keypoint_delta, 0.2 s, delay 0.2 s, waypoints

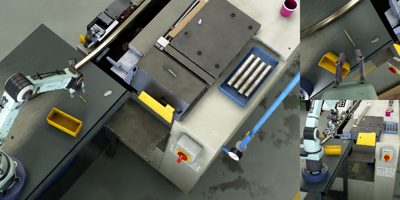R -138 1725 743, 0 99 15, 90 -6 43, 31. Camera 1992, 7 92 38, 100 -8 0

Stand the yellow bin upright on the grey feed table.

R499524538505500467494504486
